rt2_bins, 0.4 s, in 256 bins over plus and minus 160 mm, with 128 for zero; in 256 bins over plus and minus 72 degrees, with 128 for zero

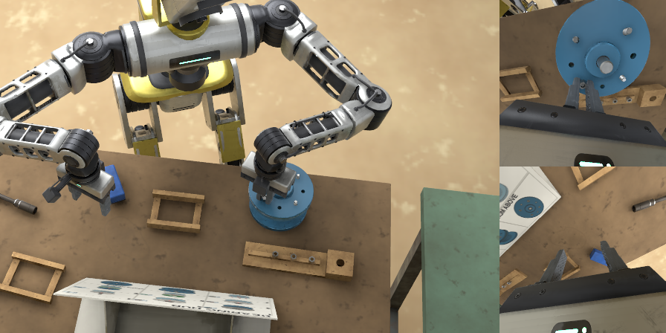R 362 -294 961, 0 0 -100, -72 -70 0, 65. L 409 87 898, 0 0 -100, 70 72 0, 12. Base. Camera 1249 -288 2466, -50 20 -84, 28 96 6

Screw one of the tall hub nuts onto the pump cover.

0 128 128 128 128 128 128 105 128 128 128 128 128 128 192 128 128 128
